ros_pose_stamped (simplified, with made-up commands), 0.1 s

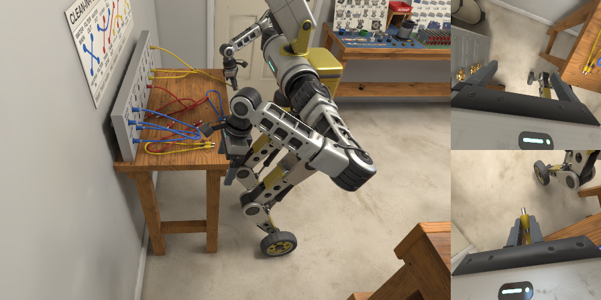R 150 -422 769, -26 9 -96, 34 94 0, 16. L 337 380 1012, 20 0 -98, 0 -100 0, 110. Base. Camera 442 920 1590, -14 -71 -69, -99 15 4
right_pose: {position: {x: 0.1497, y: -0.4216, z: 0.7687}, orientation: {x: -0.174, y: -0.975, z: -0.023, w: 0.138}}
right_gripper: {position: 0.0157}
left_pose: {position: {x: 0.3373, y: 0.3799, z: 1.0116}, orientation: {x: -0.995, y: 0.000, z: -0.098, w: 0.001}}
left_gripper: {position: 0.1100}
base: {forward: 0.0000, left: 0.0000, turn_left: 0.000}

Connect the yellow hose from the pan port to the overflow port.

right_pose: {position: {x: 0.1504, y: -0.4217, z: 0.7762}, orientation: {x: -0.174, y: -0.975, z: -0.022, w: 0.137}}
right_gripper: {position: 0.0000}
